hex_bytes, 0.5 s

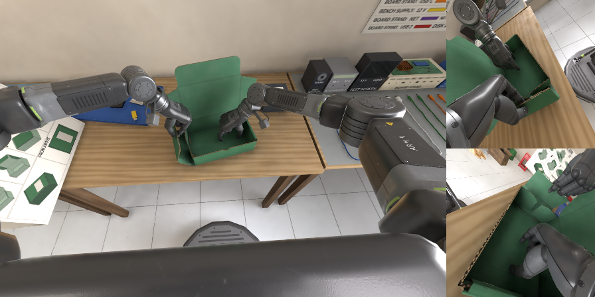R 27 608 423, 0 100 0, -97 0 -22, 38, tips 15 10 125, 15 81 125, 6 44 73, -10 41 65, -21 39 58. L -156 512 373, -24 97 -8, -91 -25 -32, 0, tips 15 -31 123, 18 -43 123, 6 -46 62, -10 -42 56, -22 -42 51. Base. Head -3 58. Camera 1406, 0 85 52, 100 0 0

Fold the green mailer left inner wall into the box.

7FD7F680380080080099F8008008008008008008008008008008008008008008008115026C06317FD7F6FFF800800800800800800800800800800800800800800800800800800800800
